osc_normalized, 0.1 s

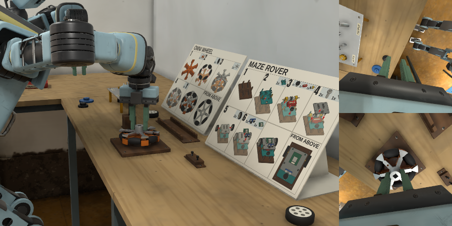R 392 -405 68, 0 0 -100, 76 -64 0, 27. L 374 79 162, 0 0 -100, -100 3 0, 26. Base. Camera -154 -1483 430, 50 83 -26, 86 -51 2

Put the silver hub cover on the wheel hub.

[0.000, 0.000, -0.012, 0.000, 0.000, 0.000, 0.61, 0.000, 0.000, 0.000, 0.000, 0.000, 0.000, 0.52, 0.000, 0.000, 0.000]
